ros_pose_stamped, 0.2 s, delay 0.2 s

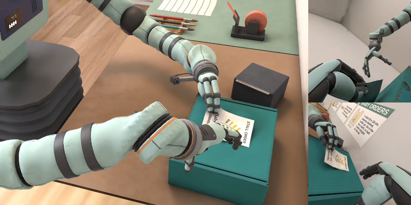R 633 -234 149, 11 24 -96, 72 65 25, 81, tips 13 -11 103, 18 89 104, 3 90 105. L 611 -73 125, 33 -80 -50, -19 47 -86, 0, tips 12 -35 104, 17 -45 104, 4 -42 105. Base. Camera 657 -693 642, -22 74 -63, 96 28 0
right_pose: {position: {x: 0.6328, y: -0.2343, z: 0.1489}, orientation: {x: 0.395, y: 0.909, z: 0.136, w: 0.004}}
right_gripper: {position: 0.0806}
right_thumb: {thumb_x: 0.0126, thumb_y: -0.0106, thumb_z: 0.1032}
right_index: {index_x: 0.0181, index_y: 0.0893, index_z: 0.1041}
right_middle: {middle_x: 0.0033, middle_y: 0.0899, middle_z: 0.1048}
left_pose: {position: {x: 0.6113, y: -0.0725, z: 0.1247}, orientation: {x: -0.166, y: 0.851, z: -0.489, w: 0.096}}
left_gripper: {position: 0.0000}
left_thumb: {thumb_x: 0.0125, thumb_y: -0.0345, thumb_z: 0.1037}
left_index: {index_x: 0.0169, index_y: -0.0447, index_z: 0.1043}
left_middle: {middle_x: 0.0035, middle_y: -0.0423, middle_z: 0.1049}
base: {forward: 0.0000, left: 0.0000, turn_left: 0.000}

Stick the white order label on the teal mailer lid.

right_pose: {position: {x: 0.6341, y: -0.2317, z: 0.1485}, orientation: {x: 0.405, y: 0.904, z: 0.135, w: 0.003}}
right_gripper: {position: 0.0779}
right_thumb: {thumb_x: 0.0126, thumb_y: -0.0051, thumb_z: 0.1042}
right_index: {index_x: 0.0181, index_y: 0.0803, index_z: 0.1051}
right_middle: {middle_x: 0.0033, middle_y: 0.0834, middle_z: 0.1048}
left_pose: {position: {x: 0.6112, y: -0.0717, z: 0.1248}, orientation: {x: -0.166, y: 0.851, z: -0.489, w: 0.096}}
left_thumb: {thumb_x: 0.0107, thumb_y: -0.0399, thumb_z: 0.1017}
left_index: {index_x: 0.0175, index_y: -0.0413, index_z: 0.1035}
left_middle: {middle_x: 0.0039, middle_y: -0.0399, middle_z: 0.1038}
base: {forward: 0.0001, left: 0.0002, turn_left: 0.000}
